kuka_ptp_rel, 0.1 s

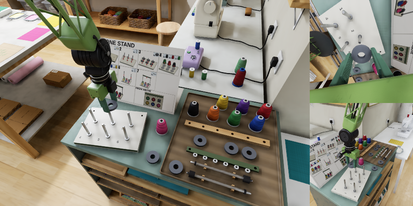R joints -18 48 112 -1 21 -83, 767 230 151, 0 -1 -100, 98 20 0, 51. Torso joints 855. Camera 462 -209 683, 55 40 -73, 54 -84 -6

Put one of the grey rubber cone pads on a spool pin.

PTP_REL {A1 -0.46, A2 0.62, A3 -0.18, A4 -0.03, A5 -0.44, A6 0.48}
GRIP(40.4)
